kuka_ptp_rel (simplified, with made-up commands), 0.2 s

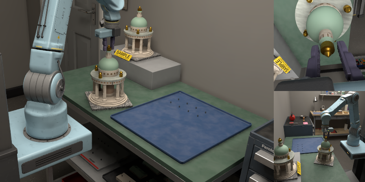R joints -34 19 -15 107 -11 64 87, 477 175 263, 0 1 -100, -100 -3 0, 30. Torso joints 529. Camera -429 -1001 729, 61 67 -42, 75 -66 5

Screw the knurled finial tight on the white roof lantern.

PTP_REL {A1 3.36, A2 -0.16, A3 5.02, A4 -0.15, A5 -2.01, A6 0.15, A7 -20.83}
